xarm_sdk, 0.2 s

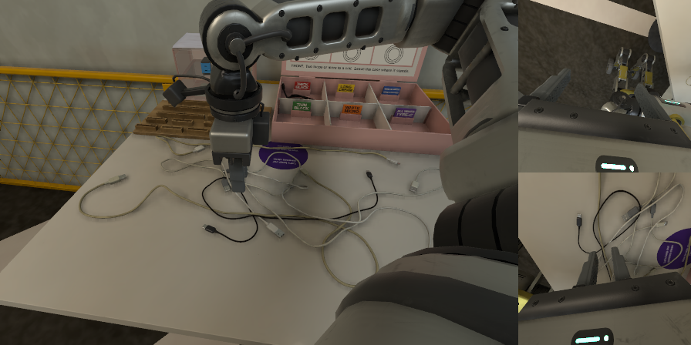R 349 -217 88, 1 0 -100, 73 -69 1, 24. L 233 330 412, 0 0 -100, 0 -100 0, 110. Base. Head -40 42. Camera 104 -53 363, 57 -48 -67, -64 -77 0
right.set_servo_cartesian([349.5, -217.3, 88.4, 179.5, -0.3, 46.5])
right.set_gripper_position(186)
left.set_servo_cartesian([233.4, 329.9, 412.1, 179.8, -0.1, 0.1])
left.set_gripper_position(850)
base.move(0.0, 0.0, 0.0)
head.move(-39.9, 42.0)

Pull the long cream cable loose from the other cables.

right.set_servo_cartesian([337.8, -214.9, 60.8, 179.8, -0.3, 51.8])
left.set_servo_cartesian([233.5, 329.8, 412.1, 179.9, -0.1, 0.1])
